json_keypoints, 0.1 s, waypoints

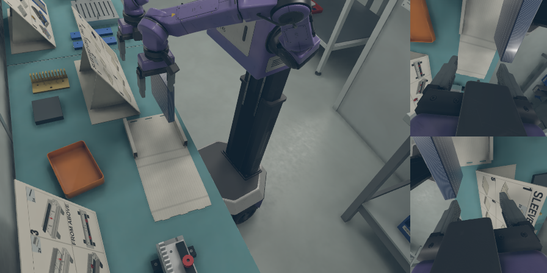R 473 -86 1144, 3 -2 -100, 99 -12 3, 79. L 496 107 1144, 2 1 -100, -99 13 -2, 79. Base. Camera 848 800 1820, -42 -51 -75, -83 54 10
{"right": {"points": [469.9, -83.8, 1263.6, 424.4, -79.7, 1142.1, 522.5, -91.6, 1145.2]}, "left": {"points": [493.8, 105.6, 1264.1, 446.8, 113.6, 1143.3, 544.9, 100.3, 1144.9]}, "base": [0.0, 0.0, 0.000]}

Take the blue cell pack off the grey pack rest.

{"right": {"points": [457.7, -67.5, 1252.9, 410.3, -64.2, 1132.1, 508.9, -71.0, 1133.6]}, "left": {"points": [485.8, 119.8, 1252.8, 438.7, 126.8, 1132.0, 536.9, 114.1, 1133.6]}, "base": [-0.2, 0.0, 0.001]}
